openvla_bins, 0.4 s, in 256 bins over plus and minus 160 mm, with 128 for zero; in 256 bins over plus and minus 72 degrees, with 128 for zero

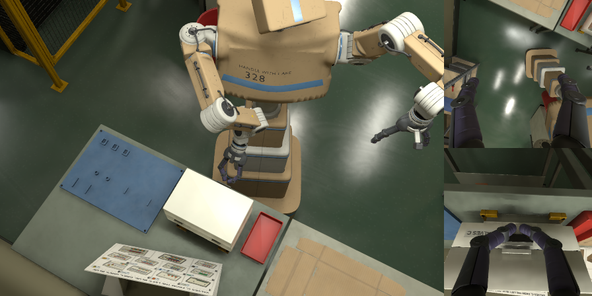R 22 123 1764, -26 81 53, 88 42 -21, 4, tips 0 -11 146, 0 10 147. L 529 -20 1331, 1 43 90, -100 -6 4, 126, tips 0 75 146, 0 -74 147. Base. Camera 1718, -1 -43 -90

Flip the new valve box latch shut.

120 143 126 128 128 128 9 128 128 128 128 128 128 128 128 128 128 128 128 255 128 128 128 128 128 128 128 128 128
